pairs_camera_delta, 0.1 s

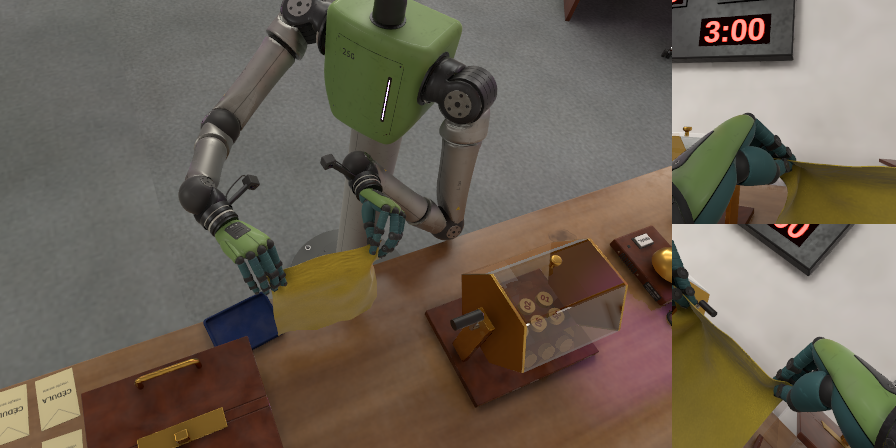R -111 106 905, 41 86 30, 57 1 -82, 0, tips 15 43 124, 23 54 127, 4 49 126, -12 47 122, -28 49 109. L 76 49 964, -16 96 -21, -65 6 76, 0, tips 12 -46 124, 22 -50 126, 1 -51 126, -13 -46 121, -27 -49 109. Camera 1094, 6 -56 -82

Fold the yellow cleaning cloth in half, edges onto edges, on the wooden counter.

R: position x=-3 y=+0 z=-1 rotation rx=+0.0 ry=-0.1 rz=+0.2 thumb thumb_x=+7 thumb_y=+43 thumb_z=-27 index index_x=-5 index_y=-30 index_z=-15 middle middle_x=+0 middle_y=-13 middle_z=-7 little little_x=+0 little_y=+0 little_z=+0 | L: position x=+1 y=-1 z=+0 rotation rx=+0.0 ry=-0.2 rz=+0.1 thumb thumb_x=+9 thumb_y=-42 thumb_z=-26 index index_x=-3 index_y=+26 index_z=-13 middle middle_x=+4 middle_y=+13 middle_z=-7 ring ring_x=+0 ring_y=+0 ring_z=+0 little little_x=+0 little_y=+0 little_z=+0
